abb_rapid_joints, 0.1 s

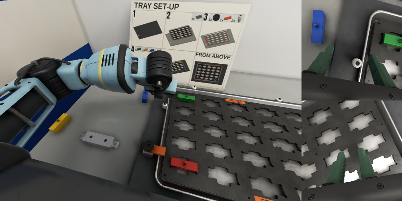R joints 25 73 25 125 -112 96 37, 436 -488 140, 48 -12 -87, -22 -98 1, 24. L joints 112 23 -83 105 -121 91 79, 554 51 87, 48 -1 -88, -2 -100 0, 67. Torso joints 404. Base. Camera 192 17 432, 66 15 -73, 22 -98 0
T_ROB_R: MoveAbsJ [25.1,73.1,25.4,124.7,-111.5,96.0,36.6], vmax, fine, tool0;
T_ROB_R: g_MoveTo 24.5;
T_ROB_L: MoveAbsJ [112.3,22.5,-82.9,105.2,-121.3,91.1,79.3], vmax, fine, tool0;
T_ROB_L: g_MoveTo 66.5;
Set_torso [403.8];
Set_base [0.0,0.0,0.0];

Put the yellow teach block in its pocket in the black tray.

T_ROB_R: MoveAbsJ [25.1,73.2,25.3,124.7,-111.6,96.0,36.7], vmax, fine, tool0;
T_ROB_L: MoveAbsJ [111.5,31.2,-81.8,113.9,-119.8,91.9,79.0], vmax, fine, tool0;
T_ROB_L: g_MoveTo 59.5;
Set_base [-0.2,-0.2,0.0];
